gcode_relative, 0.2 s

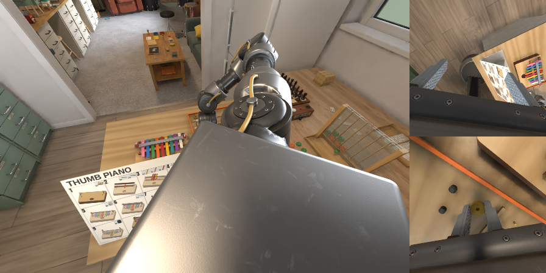R 256 -488 823, 0 1 -100, 100 -9 0, 26. L 625 108 1279, 0 0 -100, 0 -100 0, 110. Head -66 52. Camera 81 -70 1499, 25 -56 -79, -91 -41 0

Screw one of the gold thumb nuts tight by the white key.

T1 G91 G1 X8.9 Y0.8 Z32.9 A0.0 B-0.2 C1.9 S0.0
